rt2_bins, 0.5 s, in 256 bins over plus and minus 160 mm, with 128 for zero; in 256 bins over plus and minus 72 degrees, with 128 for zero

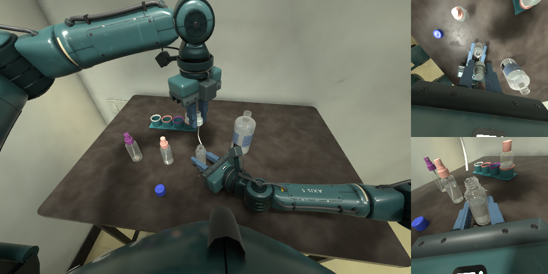R 424 53 34, 64 74 -21, 76 -65 0, 31. L 427 54 183, 0 0 -100, 77 -64 0, 22. Base. Head 5 45. Camera 110 7 441, 70 6 -71, 9 -100 0

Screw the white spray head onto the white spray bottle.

0 128 128 128 128 128 128 255 128 127 115 128 128 128 254 128 128 128 128 128
